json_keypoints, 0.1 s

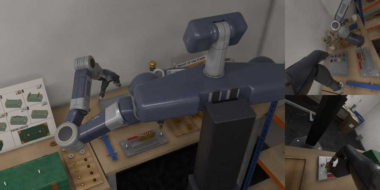R 357 68 899, 0 0 -100, -96 29 0, 4, tips 15 33 125, 16 59 126, 7 45 63, -10 43 56, -22 41 51. L 404 301 1105, -1 0 -100, -63 78 0, 96, tips 15 12 123, 21 -106 124, 4 -106 125, -13 -107 122, -28 -104 102. Base. Camera -804 438 2147, 73 -17 -66, -23 -97 0
{"right": {"points": [356.8, 67.9, 1019.0, 368.0, 64.5, 898.9, 345.4, 71.5, 899.0], "thumb": [14.9, 33.5, 124.5], "index": [15.6, 59.0, 125.8], "middle": [6.6, 45.2, 62.6], "ring": [-10.3, 42.9, 55.7], "little": [-21.8, 41.4, 50.7]}, "left": {"points": [404.3, 301.5, 1225.4, 367.4, 346.7, 1105.6, 440.0, 256.2, 1105.2], "thumb": [15.0, 12.0, 123.1], "index": [21.1, -105.7, 124.2], "middle": [4.0, -106.2, 125.3], "ring": [-12.6, -106.9, 121.5], "little": [-28.2, -104.4, 102.2]}, "base": [0.0, 0.0, 0.000]}

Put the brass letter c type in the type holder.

{"right": {"points": [327.0, 98.4, 1015.3, 336.7, 99.0, 895.3, 316.7, 97.5, 895.4], "thumb": [16.8, 49.2, 119.5], "index": [18.4, 44.5, 120.2], "middle": [6.5, 45.1, 62.4], "ring": [-10.5, 43.2, 55.5], "little": [-21.4, 41.4, 50.7]}, "left": {"points": [404.2, 301.5, 1225.6, 367.3, 346.6, 1105.7, 439.9, 256.1, 1105.5]}, "base": [0.0, 0.1, 0.000]}
